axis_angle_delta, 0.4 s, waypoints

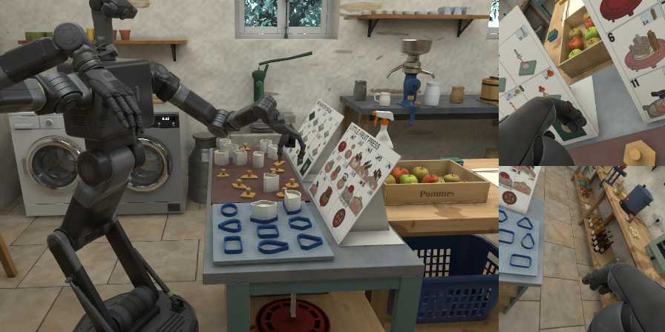R 371 -361 362, 0 0 -100, 100 0 0, 96, tips 15 -12 123, 21 106 124, 4 106 125, -13 107 122, -28 104 102. L 547 338 119, 0 0 -100, -66 -75 0, 70, tips 15 -4 124, 24 -89 125, 7 -89 126, -10 -40 66, -22 -39 59. Base. Camera 1076 -1095 587, -42 85 -32, 90 44 0

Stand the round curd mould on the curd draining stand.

right position: 0.0 0.0 0.0; rotation: -0.93 -0.37 0.05 0.1
left position: -9.9 11.4 0.0; rotation: 0.02 0.01 1.00 10.5; gripper: 7.0; thumb: 0.0 0.0 0.0; index: 0.0 0.0 0.0; middle: 0.0 0.0 0.0; ring: 0.0 0.0 -0.1; little: 0.0 0.0 0.0
base: 0.0 0.0 0.0
